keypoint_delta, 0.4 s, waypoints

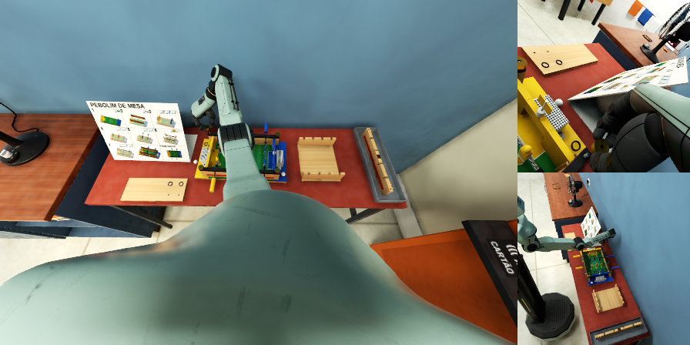R -263 667 622, 0 100 0, -96 0 -28, 17, tips 20 39 148, 31 75 150, 8 75 149, -13 52 68. Base. Head 10 62. Camera 807, 0 88 47, 100 0 0

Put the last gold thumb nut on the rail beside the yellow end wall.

R503513496486500494514500502t501512497i498494498m500494498r500500500 B500500500 E500500
